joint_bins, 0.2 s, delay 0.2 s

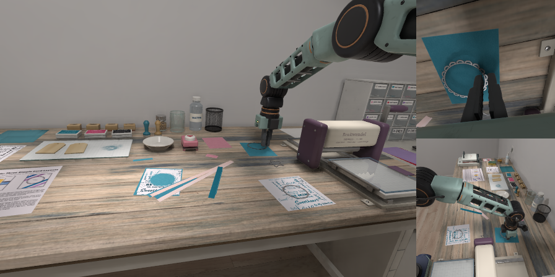R joints 3 79 3 40 -3 62 -1, 783 -24 2, 0 0 -100, 0 -100 0, 8. Torso joints 129. Camera 53 380 306, 92 -23 -33, -22 -97 6

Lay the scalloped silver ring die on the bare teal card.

129 131 128 124 128 128 127 25 128
